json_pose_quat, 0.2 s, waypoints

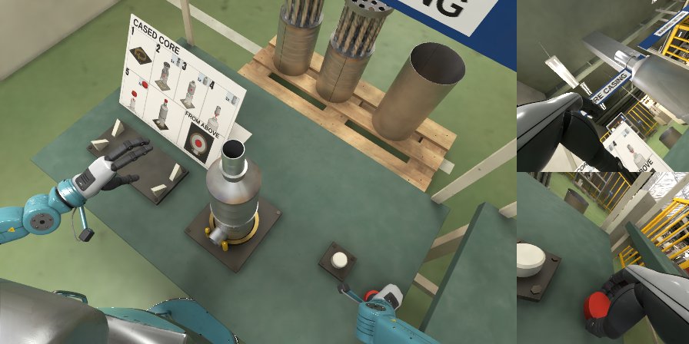R 299 -534 16, 0 0 -100, 63 -78 0, 42, tips 15 17 124, 21 74 125, 3 73 125. L 452 105 250, 69 -54 -49, -35 35 -87, 96, tips 15 12 123, 21 -106 124, 4 -106 126. Base. Camera 150 -188 956, 43 3 -90, 19 -98 6
{"right": {"position": [0.299, -0.534, 0.016], "rotation": [0.001, 0.942, 0.335, 0.000], "gripper": 0.042, "thumb": [0.015, 0.017, 0.124], "index": [0.021, 0.074, 0.125], "middle": [0.003, 0.073, 0.125]}, "left": {"position": [0.452, 0.105, 0.250], "rotation": [0.237, -0.355, 0.786, -0.447], "gripper": 0.096, "thumb": [0.015, 0.012, 0.123], "index": [0.021, -0.106, 0.124], "middle": [0.004, -0.106, 0.126]}, "base": [0.000, 0.000, 0.000]}

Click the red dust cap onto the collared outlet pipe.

{"right": {"position": [0.300, -0.529, 0.042], "gripper": 0.027, "thumb": [0.018, 0.048, 0.115], "index": [0.020, 0.052, 0.119], "middle": [0.004, 0.063, 0.122]}, "left": {"position": [0.451, 0.105, 0.251], "rotation": [0.237, -0.357, 0.785, -0.447], "middle": [0.003, -0.107, 0.125]}}
